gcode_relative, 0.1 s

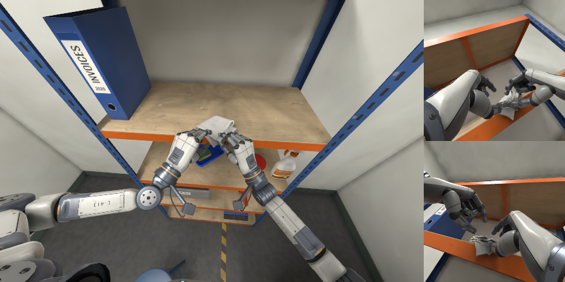R 446 2 1316, 71 71 -6, 9 -1 100, 8, tips 15 30 125, 15 63 125, 6 44 74, -10 40 66, -21 39 59. L 422 46 1336, 80 -48 -37, -32 17 -93, 17, tips 15 -24 124, 15 -70 126, 7 -43 74, -10 -40 66, -22 -39 60. Camera 119 7 1666, 67 6 -74, 8 -100 0

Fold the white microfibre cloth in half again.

T1 G91 G1 X1.0 Y0.1 Z-1.0 A0.0 B0.0 C0.0 S0.4
T1 M100 (thumb) -0.1 3.0 0.0
T1 M100 (index) 0.7 -2.8 0.0
T2 G91 G1 X0.0 Y0.0 Z0.0 A0.0 B0.0 C0.0 S17.5
